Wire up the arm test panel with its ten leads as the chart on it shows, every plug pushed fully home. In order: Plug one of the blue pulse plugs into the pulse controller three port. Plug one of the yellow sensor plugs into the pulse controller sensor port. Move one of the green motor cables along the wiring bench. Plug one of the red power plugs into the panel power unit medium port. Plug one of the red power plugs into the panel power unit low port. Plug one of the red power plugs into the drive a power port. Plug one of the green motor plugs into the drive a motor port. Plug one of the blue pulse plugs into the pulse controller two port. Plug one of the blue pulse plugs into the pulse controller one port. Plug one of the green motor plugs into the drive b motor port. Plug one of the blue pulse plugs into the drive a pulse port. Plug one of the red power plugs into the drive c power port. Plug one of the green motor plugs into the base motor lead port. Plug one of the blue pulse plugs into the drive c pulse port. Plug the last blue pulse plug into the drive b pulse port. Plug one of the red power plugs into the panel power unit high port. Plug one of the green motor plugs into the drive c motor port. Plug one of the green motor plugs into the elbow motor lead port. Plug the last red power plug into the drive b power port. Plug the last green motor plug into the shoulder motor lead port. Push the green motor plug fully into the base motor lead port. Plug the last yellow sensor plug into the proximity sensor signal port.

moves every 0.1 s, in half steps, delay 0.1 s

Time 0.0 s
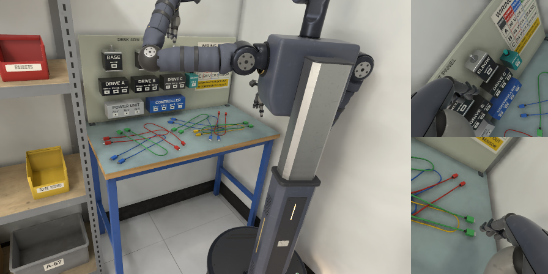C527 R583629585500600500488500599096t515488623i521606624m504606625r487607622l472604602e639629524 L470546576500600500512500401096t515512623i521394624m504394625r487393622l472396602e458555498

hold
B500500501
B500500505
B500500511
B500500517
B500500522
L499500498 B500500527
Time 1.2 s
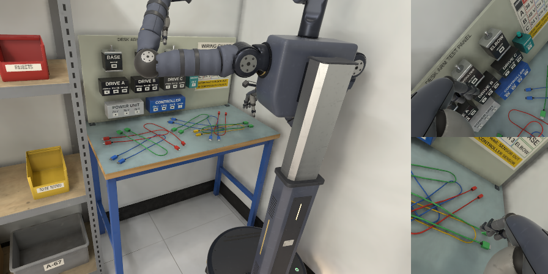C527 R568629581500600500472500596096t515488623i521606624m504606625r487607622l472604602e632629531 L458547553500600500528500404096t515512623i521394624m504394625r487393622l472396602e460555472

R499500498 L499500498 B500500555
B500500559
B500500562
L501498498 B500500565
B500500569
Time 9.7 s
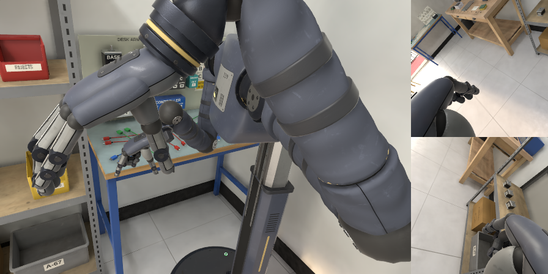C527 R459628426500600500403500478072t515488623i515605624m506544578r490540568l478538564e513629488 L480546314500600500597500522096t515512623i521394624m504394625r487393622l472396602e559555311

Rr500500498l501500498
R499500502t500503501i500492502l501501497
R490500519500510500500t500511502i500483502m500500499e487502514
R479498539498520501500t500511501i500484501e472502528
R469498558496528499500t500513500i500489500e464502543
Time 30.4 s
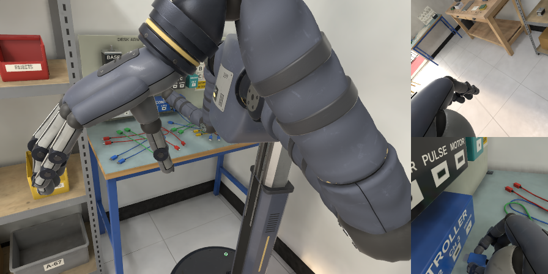C527 R469652624468579553585500553005t516533623i516560624m506546562r490544555l478543550e518627527 L480546315500600500597500522096t515512623i521394624m504394625r487393622l472396602e559555311

hold
hold
hold
hold
R501502502506508509500
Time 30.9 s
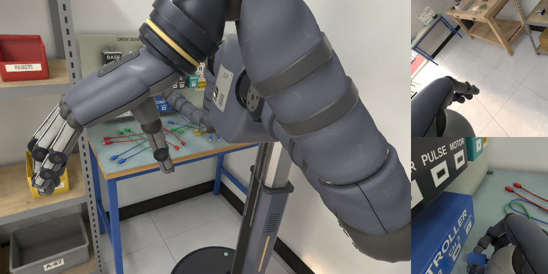C527 R469652624468579553585500553004t516533623i517560624m506545562r490544555l478542550e518627527 L480546315500600500597500522096t515512623i521394624m504394625r487393622l472396602e559555311

R501502504512514515500
R501504504515516517500
R499502504514516515500
R494502510509510510500
R491498515
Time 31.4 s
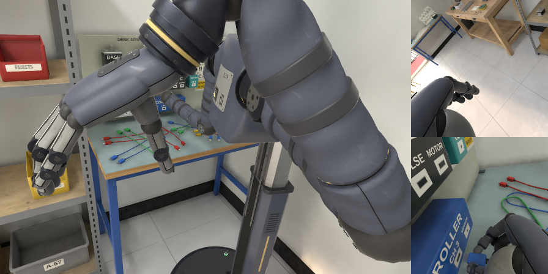C527 R469652626465568565590506542004t516533623i517560624m506545562r490544555l478542550e515628524 L480546314500600500597500522096t515512623i521394624m504394625r487393622l472396602e559555311

R491498515t502515495i501484494
R493498512
R494498508t504517494i503482493
Rt505521492i504478491
Rt506525490i505475488
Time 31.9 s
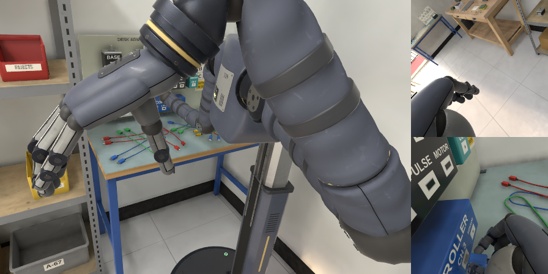C527 R468652628465568565591506542004t515534623i517560624m506545562r490544555l478542550e514627526 L480547314500600500597500522096t515512623i521394624m504394625r487393622l472396602e559555311

Rt506529487i505471485
Rt506532485i506468483
Rt507536482i507466481
R496500507500502500500
R492500510500504500500
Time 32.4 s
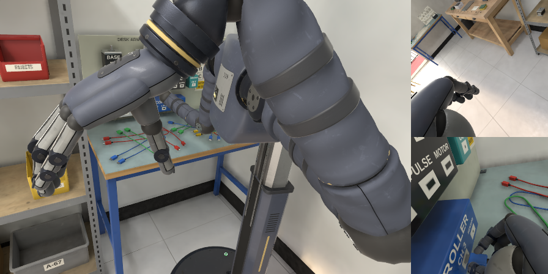C527 R467652628466568565591506541003t515534623i516559624m506545562r490544555l478542550e513627526 L480547314500600500597500522096t515512623i521394624m504394625r487393622l472396602e559555311

R489500513500506500500i507466480
R488502518500506500500
R487502520500504500500
R489502520e492492519
R488504518502502499500
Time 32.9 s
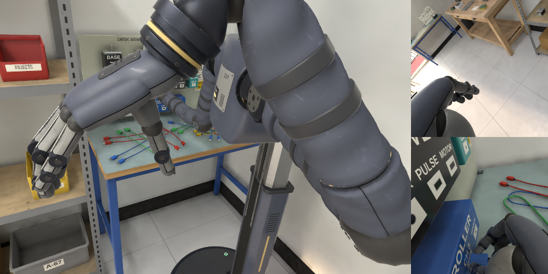C527 R466652629469568567593506537002t513535623i516560624m506545562r490544555l478542550e510626528 L480547314500600500597500522096t515512623i521394624m504394625r487393622l472396602e559555311

R488504518502508499500t511534482
R486504518501512502500t507535482i507466481
R486506516501512502500
R488506516500510500500
hold
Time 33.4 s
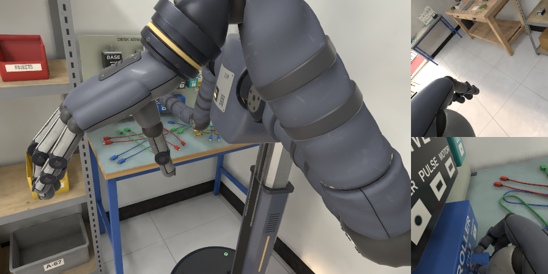C527 R466651630475568569596506528001t510537622i516561624m506545562r490544555l478542550e505625529 L480547314500600500597500522096t515512623i521394624m504394625r487393622l472396602e559555311

R489506515
hold
hold
R495506505t506519493i504479492
R501504498t500502500i500498500
R501504498t499499500i499501500
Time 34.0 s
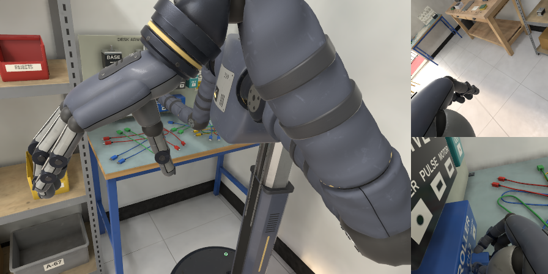C527 R466651629475568569596506528002t511536622i517561625m506545562r490544555l478542550e505625528 L480547314500600500597500522096t515512623i521394624m504394625r487393622l472396602e559555311

R501500498t499498500i499502500
R509492487500492500500t499497499i499503499
R518482475500482500500t501492500i500505499m500500502r500499502l500499501
R524472467500476500500t503492501i499506500m500499506r500499504l501497503
R526466464500472500500t504493502i500504501r500498504l501499504
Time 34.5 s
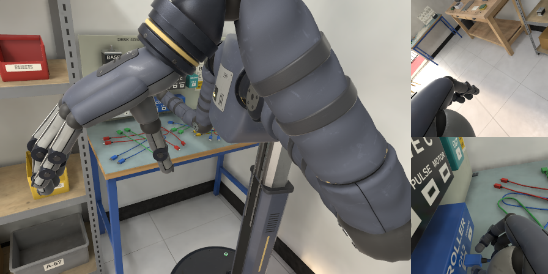C527 R469648624468568566592506538013t511528622i515568624m506544565r490543557l478540551e513628523 L480546315500600500597500522096t515512623i521394624m504394625r487393622l472396602e559555311

R524468467500474500500t504497502i500501501m500500506r500498506l501499504e573508477
R522476472500478500500t503498501m500500506r500499504l501500506
R512488484m500500505r500501504
R503496495500496500500m500499503r500500502
Rm500500502r500500502
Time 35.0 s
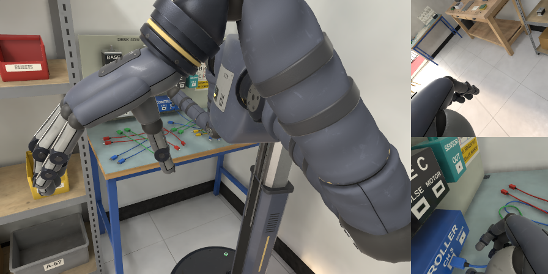C527 R473643618458568560585506552016t515525624i515569625m506544573r490542564l479539559e526629519 L480546314500600500597500522096t515512623i521394624m504394625r487393622l472396602e559555311

Rl500500501
Rr500499501
L500506500
Rr500499501e499514502 L500514500e500514500
R500498500e498526507 L500524500e500524500
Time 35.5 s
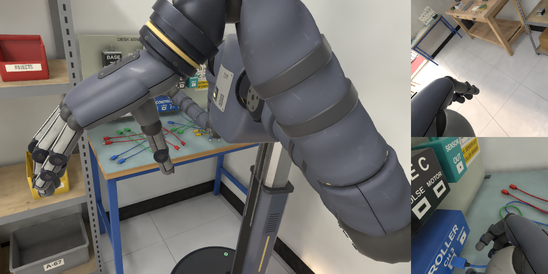C527 R473643618458568560585506552017t515525624i515569625m507544574r490540566l479539560e525630520 L480548315500600500597500522096t515512623i521394624m504394625r487393622l472396602e559557311

R500498500e498532509 L500530500e500530500
Re496532509 L500532500e500532500
Re496532509 L500532500e500534500
R500500500e496530509 L500530500e500532500
R500502500e496526507 L500526500e500526500
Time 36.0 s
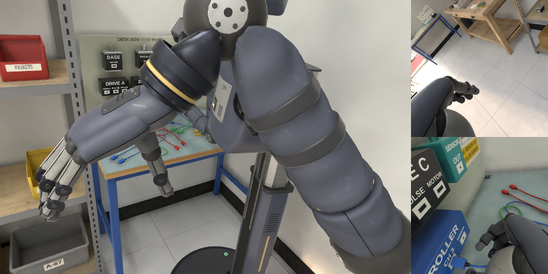C527 R473643618458568560585506552017t515525624i515569625m507544574r490540566l479539560e524638522 L480557314500600500597500522096t515512623i521394624m504394625r487393622l472396602e558565311

Re497518505 L500518500e502518499
L500508500
hold
hold
hold
R509504494500490500500t500502500i500498500
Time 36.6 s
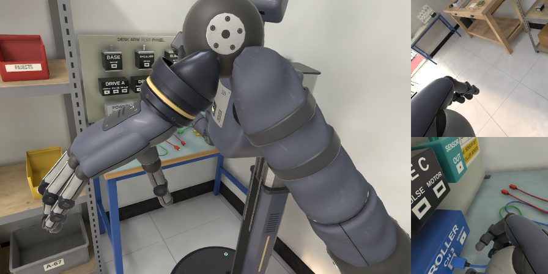C527 R473643618458568560585506552017t515525624i515569625m507544574r490540566l479539560e524640523 L480559314500600500597500522096t515512623i521394624m504394625r487393622l472396602e559567311

R519506487500480500500t500505499i500494498m500500499r500500499
R528508480499472498500t500501500i499498500m499500500r499500500
R533508475499466498500t501507499i501493499m500500499r500500499l500500499
R535510474499462498500t500498501i500502501m500500501r500500501l501500500e598480481
R535510476499462498500t500498501l501500500e601470484
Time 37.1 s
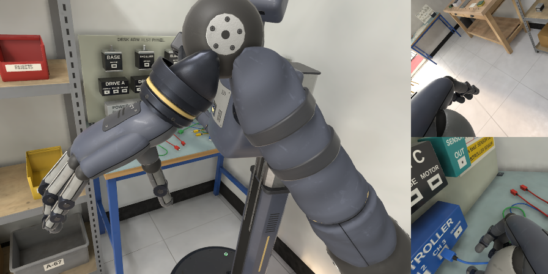C527 R479645612445569547568505573008t515530624i516563625m506544573r490540565l479539559e543638518 L480559314500600500597500522096t515512623i521394624m504394625r487393622l472396602e559567311

R533508477499462498500e599462485
R533508475499462498500e596454488
R533508475501462498500e600442497
R531508477501462498500e607422514
R531512477499462496500e600412518
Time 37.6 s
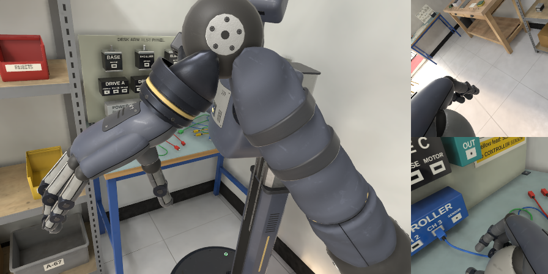C527 R487647605433570526539503592014t515526625i515567625m506544575r490540566l479539559e570624517 L480559314500600500597500522096t515512623i521394624m504394625r487393622l472396602e559567311

R531514475499462496500e584412513
R531512475499462498500e571416511 L501500502
R533510477501462498500e563410519
R531508477501464498500e553408528
R527508478499464498500e536430518
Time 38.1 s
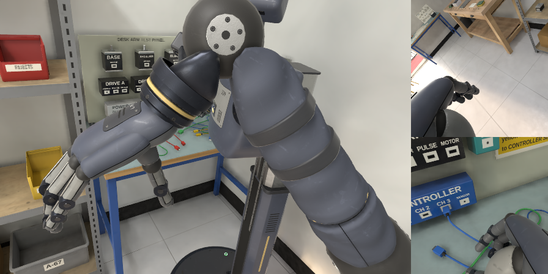C527 R496650598431572502505502600014t515526625i515567625m506544575r490540566l479539559e589600521 L480559314500600500597500522096t515512623i521394624m504394625r487393622l472396602e559568311

R526510481499466498500e518466497
R526510481501468498500e508490483
R526508479501468498500e506498482
R526508479502466499500e503498489
R527510478502464499500
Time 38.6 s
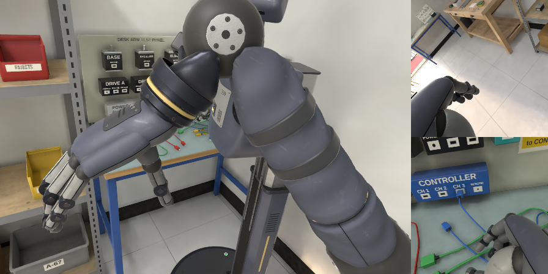C527 R503653591435574482475501597014t515526625i515567625m506544575r490540566l479539559e592596519 L480559314500600500597500522096t515512623i521394624m504394625r487393622l472396602e559568311

R527510478501464498500e501500498
R524508479502466499500e500502500
R520506480502472499500e501500502
R514504484502480499500e501498502
R506504492
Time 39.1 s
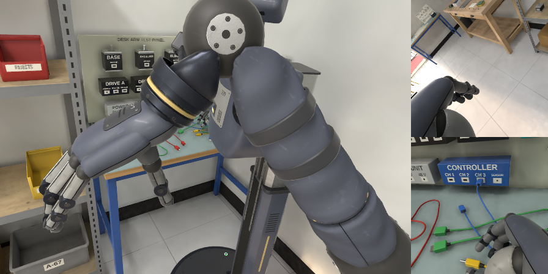C527 R510655586442575467450500586014t515526625i515567625m506544575r490540566l479539559e592596518 L480559315500600500597500522096t515512623i521394624m504394625r487393622l472396602e559568311

hold
hold
hold
R487514505500502500500e495502514
R475530508500504500500
R475540508500504500500
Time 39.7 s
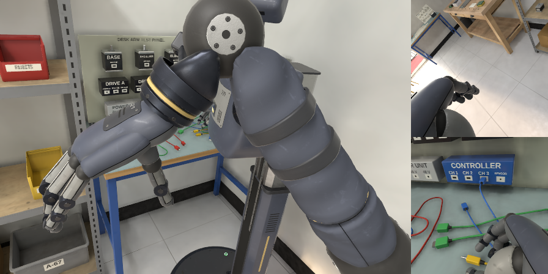C527 R508657586442575467450500586014t515526625i515567625m506544575r490540566l479539559e591597521 L480559314500600500597500522096t515512623i521394624m504394625r487393622l472396602e559568311

R481542505500504500500e482534501
R488534503
R496526501500502500500
R498514501
hold
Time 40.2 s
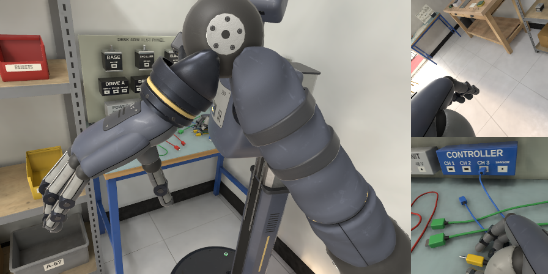C527 R504666587441574468452500588014t516526625i515567625m506544575r490540566l479539559e587603521 L480559315500600500597500522096t515512623i521394624m504394625r487393622l472396602e559568311

hold
hold
Rt499506500i500495500
hold
Rt499506500i500495500
Rt498506500i500494500
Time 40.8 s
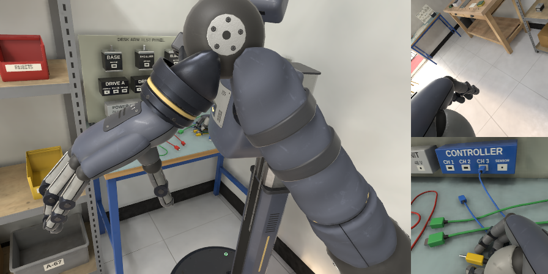C527 R504666587441574468452500588007t517531625i516562626m506544575r490540566l479539559e587603521 L480559314500600500597500522096t515512623i521394624m504394625r487393622l472396602e559568311

Rt498506500i500495500
R500502500t498506499i500494500
Rt499507499i501494500
Rt499510497i501491497m500500499r500500499
Rt501524490i504477489m500500497r500500497l500500498
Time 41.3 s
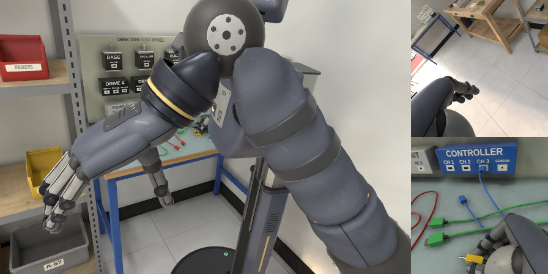C527 R504666587441574468452500588001t516535625i516558627m506544574r490540566l479539559e587603521 L480559314500600500597500522096t515512623i521394624m504394625r487393622l472396602e559568311

Rt504538480i508465478
Rt504541477i508462476m500500497r500500497l500500497
Rt504537480i506464478m500500497r500500497
Rt504538480m500500497r500500497l501500498
Rt504537481m500500497r500500497l501501498
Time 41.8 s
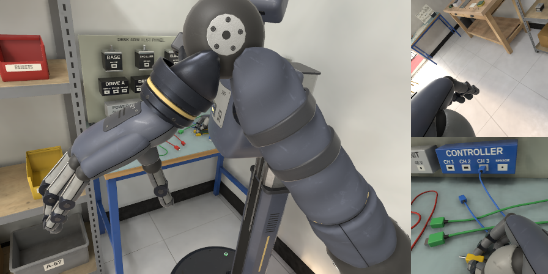C527 R504666587441574468452500588000t517537624i516557625m506544569r490540561l479539556e587603521 L480559314500600500597500522096t515512623i521394624m504394625r487393622l472396602e559568311

Rt503531485i506470484m500500497r500500497l500501498
R500488500500504500500t504536481i508465480m500500497l500500498
R499462498500510500500i507466481m500500497r500501497l500500498
R499446502499520498500t502528487i505473486m500500497l500500498e528454495
R494442508499530498500t502520492i504480491m500500497r500501497l500501498e521466486
R490454517502536499500t501519493i503480492m500500497l500501498e510488481
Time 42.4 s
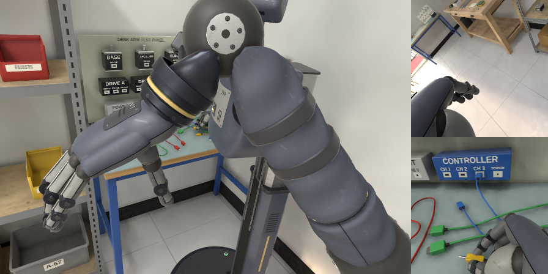C527 R504658588439575474462501592000t516537624i516557626m507544565r491541557l479540552e591596519 L480559315500600500597500522096t515512623i521394624m504394625r487393622l472396602e559568311

R487472522502536499500t502519493m500501498r499501499e497512482
R484486525500538500500r499502500l500501499e481544476
R483492529500538500500e467568469
R485492529499540498500t502522491i504478490r500502500e459572471
R489492528499540498500t503526489i505474488e458564480
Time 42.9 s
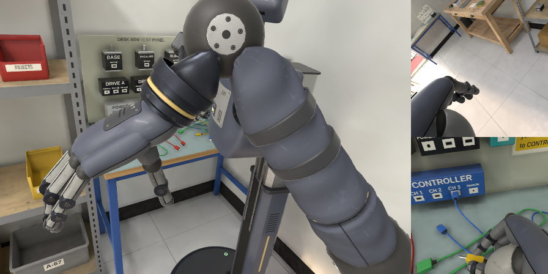C527 R500652595434575497495500600000t516536625i516557626m507545562r490543556l478542551e586607513 L480559315500600500597500522096t515512623i521394624m504394625r487393622l472396602e559568311

R489492528499540498500t504529487i506471485e458556490
R488494526499538498500t504533484i505467482e459550500
R484492527501538498500t505536481i507465479e460542512
R482494527499538496500t506540478i509462476e459536525
R482492525499540498500t506539478e453538527
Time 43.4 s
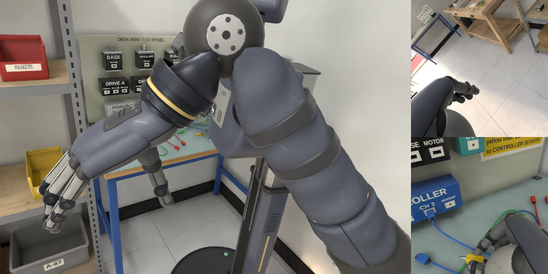C527 R497650603439577520531500595000t516537624i516557626m507545562r490543556l478542550e575620514 L480559315500600500597500522096t515512623i521394624m504394625r487393622l472396602e559568311

R482490525499540498500e440546522
R482490525499538498500e429550522
R484492527499538498500e426546525
R481496532497538497500
R475500538497538497500
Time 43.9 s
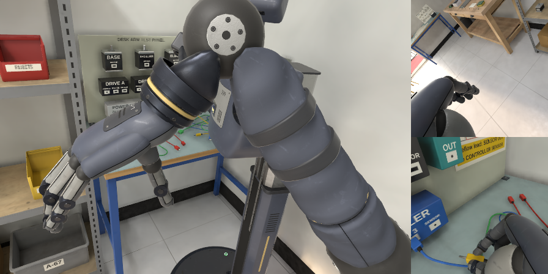C527 R493647611451577540563500578000t516537624i516557626m507545562r490543556l478542550e557631521 L480559314500600500597500522096t515512623i521394624m504394625r487393622l472396602e559568311

R467506548499536498500
R460514562499534498500
R460516562499528498500
R469516549500520500500
R479514532500512500500
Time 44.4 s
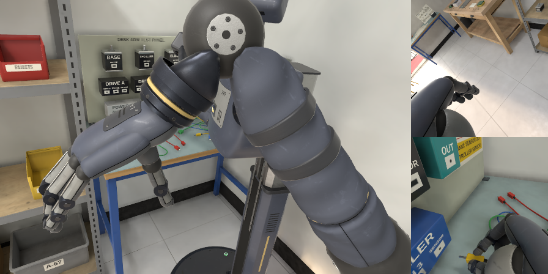C527 R484650626465578552583500556000t516537624i516557626m507545562r490543556l478542550e534636532 L480559315500600500597500522096t515512623i521394624m504394625r487393622l472396602e559568311

R488508518500506500500t505535481i508463478
R494504508500504500500t505532484i507467481
R495504505t504525490i505473487m500501499r500500499
R497502505500502500500t503518493i504480491
hold
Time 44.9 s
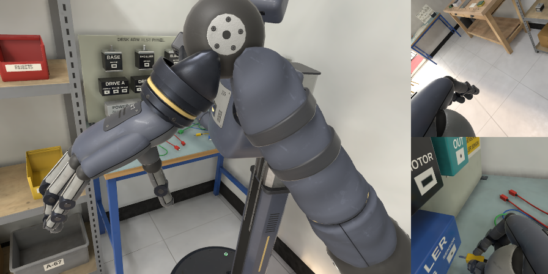C527 R482652630468578554586500551000t517536624i516557626m507546562r490543556l478542550e530636535 L480559315500600500597500522096t515512623i521394624m504394625r487393622l472396602e559568311

Rm500499501
hold
hold
hold
hold
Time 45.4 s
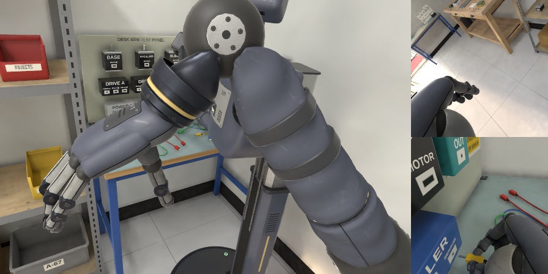C527 R482652630468578554586500551000t517536624i516557625m507545562r490543555l478542550e529636535 L480559315500600500597500522096t515512623i521394624m504394625r487393622l472396602e559568311

hold
hold
hold
hold
hold
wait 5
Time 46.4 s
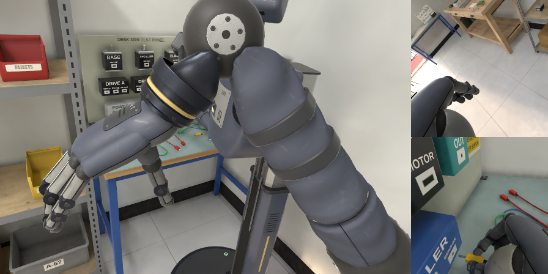C527 R482652630468578554586500551000t517536624i516557625m507545562r490543555l478542550e530636535 L480559315500600500597500522096t515512623i521394624m504394625r487393622l472396602e559568311

hold
hold
hold
hold
hold
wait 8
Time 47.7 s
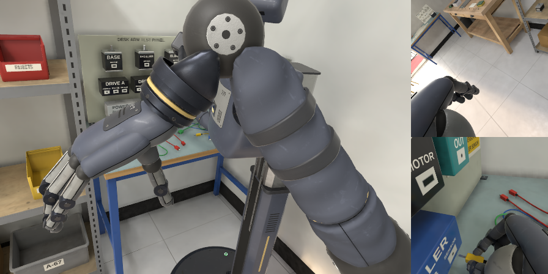C527 R482652630468578554586500551000t517536624i516557625m507545562r490543555l478542550e530636535 L480559315500600500597500522096t515512623i521394624m504394625r487393622l472396602e559568311

hold
hold
hold
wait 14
Rt501518494
hold
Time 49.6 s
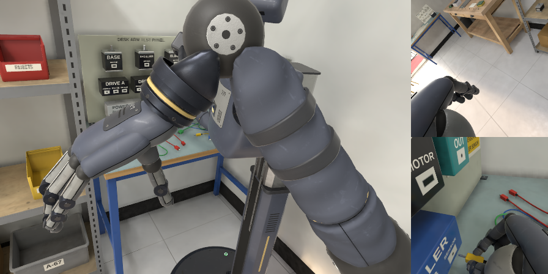C527 R482652630468578554586500551000t517536624i516557625m507545562r490543555l478542550e530636535 L480559315500600500597500522096t515512623i521394624m504394625r487393622l472396602e559568311

hold
hold
hold
hold
hold
Rt501520493
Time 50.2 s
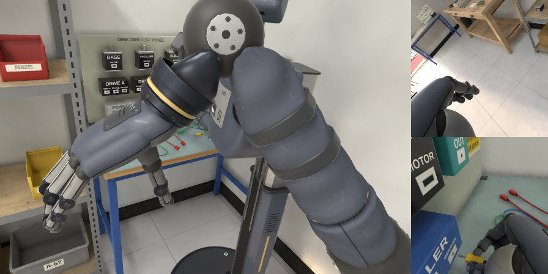C527 R482652630468578554586500551000t517535625i516556625m507545562r490543555l478542550e530636535 L480559315500600500597500522096t515512623i521394624m504394625r487393622l472396602e559568311

hold
hold
hold
hold
hold
hold
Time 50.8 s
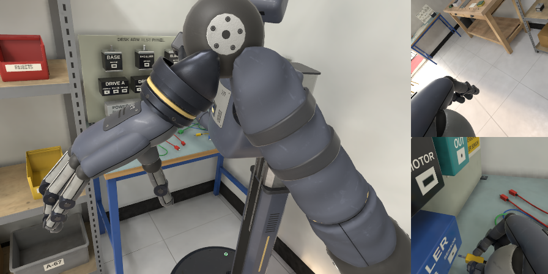C527 R482652630468578554586500551000t517535625i516556625m507545562r490543555l478542550e530636535 L480559315500600500597500522096t515512623i521394624m504394625r487393622l472396602e559568311

hold
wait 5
Rt503520493
hold
hold
hold
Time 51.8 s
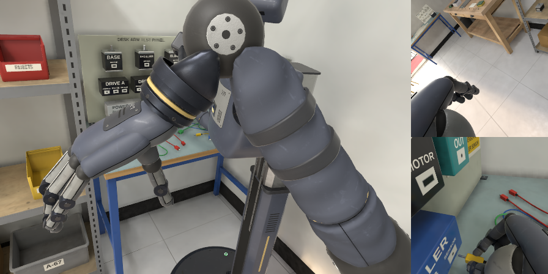C527 R482652630468578554586500551000t517535625i516556625m507545562r490543555l478542550e530636535 L480559315500600500597500522096t515512623i521394624m504394625r487393622l472396602e559568311

hold
hold
hold
hold
hold
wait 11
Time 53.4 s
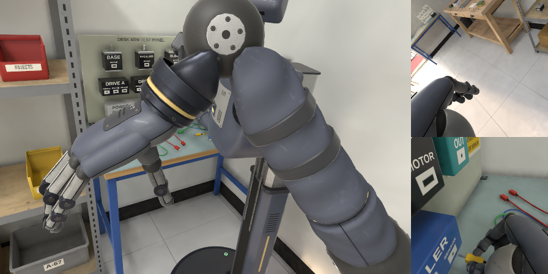C527 R482652630468578554586500551000t517535625i516556625m507545562r490543555l478542550e530636535 L480559315500600500597500522096t515512623i521394624m504394625r487393622l472396602e559568311

hold
hold
hold
hold
hold
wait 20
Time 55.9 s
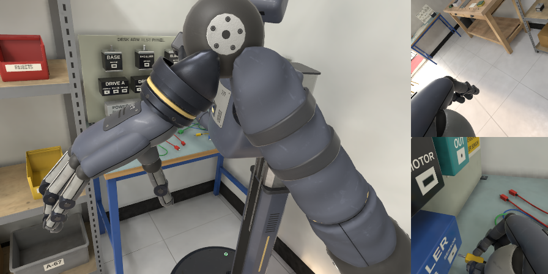C527 R482652630468578554586500551000t517535625i516556625m507545562r490543555l478542550e530636535 L480559315500600500597500522096t515512623i521394624m504394625r487393622l472396602e559568311

hold
hold
hold
hold
hold
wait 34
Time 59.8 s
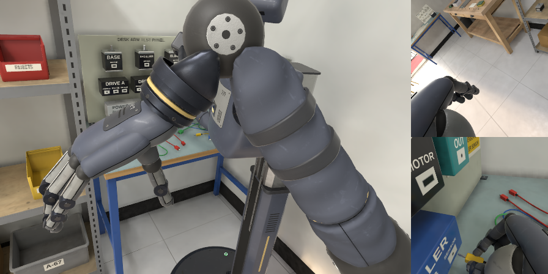C527 R482652630468578554586500551000t517535625i516556625m507545562r490543555l478542550e530636535 L480559315500600500597500522096t515512623i521394624m504394625r487393622l472396602e559568311

hold
hold
hold
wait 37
R497500503493502498500
R496500507488504493500
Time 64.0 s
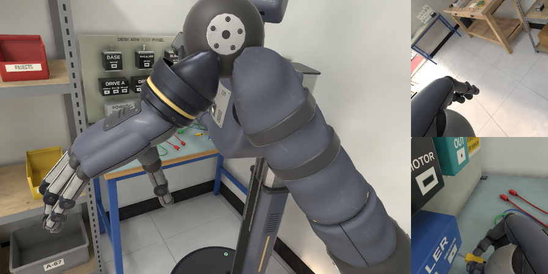C527 R482652630469579552586500550000t517535625i516556625m507545562r490543555l478542550e529636535 L480559315500600500597500522096t515512623i521394624m504394625r487393622l472396602e559568311

R494498508486504493500
R494498508488504493500
R492498508493502496500
R492500510
R493500512
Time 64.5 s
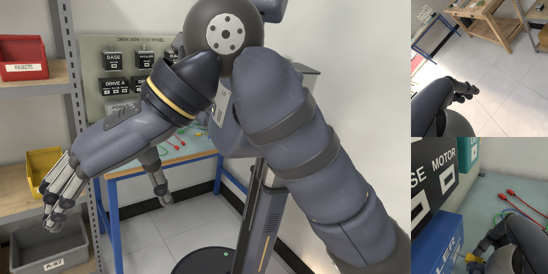C527 R480652632474585546588500548000t517535625i516556625m507545562r490543555l478542550e523634541 L480559315500600500597500522096t515512623i521394624m504394625r487393622l472396602e559568311

R495500512t501521492i503481492
R496500507
Rt503525490i505477490
Rt504528488i505473487
Rt505532485i507470484
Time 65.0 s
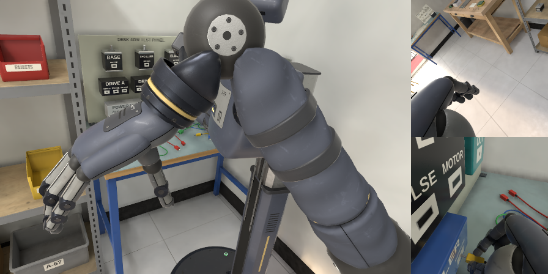C527 R480652633474585546588500548000t516536625i516557625m507545562r490543555l478542550e523633541 L480559314500600500597500522096t515512623i521394624m504394625r487393622l472396602e559568311

Rt505535483i507466481
Rt506540478i509462476
R494500508500506500500
R490500511500510500500
R489500513500508500500
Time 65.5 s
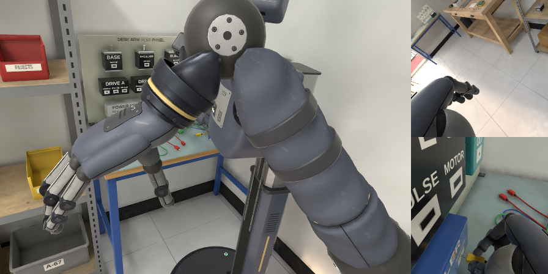C527 R479651634476585547589500545000t515537624i516557625m507545562r490543555l478542550e520633542 L480559314500600500597500522096t515512623i521394624m504394625r487393622l472396602e559568311

R491502513
R489502515
R488504518
R487504520t510538479
R487506520
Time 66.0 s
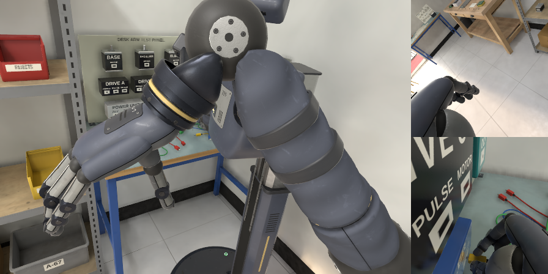C527 R478651635477585547590500543000t512538623i516557625m507545562r490543555l478542550e518632544 L481559314500600500597500522096t515512623i521394624m504394625r487393622l472396602e559568311

R486506518t508538478
hold
R489506515
hold
Rt510536480
